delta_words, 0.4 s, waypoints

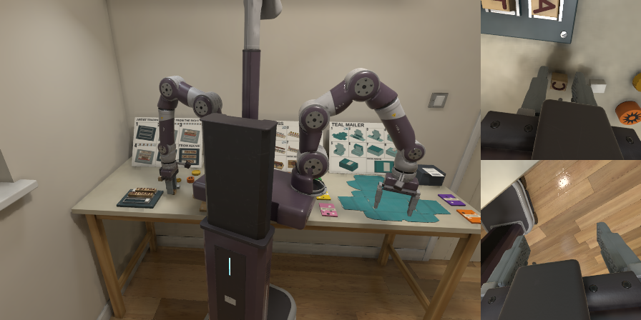R 549 527 765, 0 100 0, 90 0 -44, 94. L -330 649 1086, 0 100 0, 14 0 99, 35. Base. Camera 674, 0 41 91, 100 -1 0

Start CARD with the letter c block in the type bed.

R right 0 L up 4 tipaway 0 close 19 B500500500
